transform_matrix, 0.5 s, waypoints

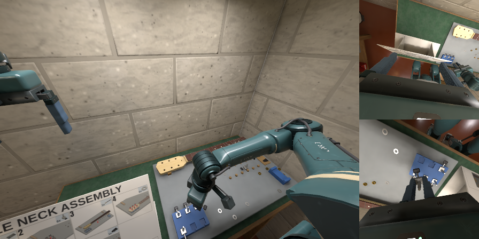R 283 -177 121, 0 1 -100, -58 81 1, 19. L 414 184 449, 0 0 -100, 0 -100 0, 110. Base. Head -22 32. Camera 112 -33 609, 79 -32 -53, -37 -93 0
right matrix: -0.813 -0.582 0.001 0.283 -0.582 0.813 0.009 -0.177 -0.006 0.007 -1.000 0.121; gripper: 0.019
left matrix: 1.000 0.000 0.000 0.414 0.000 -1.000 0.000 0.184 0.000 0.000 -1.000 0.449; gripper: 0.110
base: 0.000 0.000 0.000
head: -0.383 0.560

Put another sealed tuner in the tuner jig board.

right matrix: -1.000 -0.001 -0.003 0.248 -0.001 1.000 0.014 -0.142 0.003 0.014 -1.000 0.086; gripper: 0.009
left matrix: 1.000 0.000 0.000 0.414 0.000 -1.000 0.000 0.184 0.000 0.000 -1.000 0.448
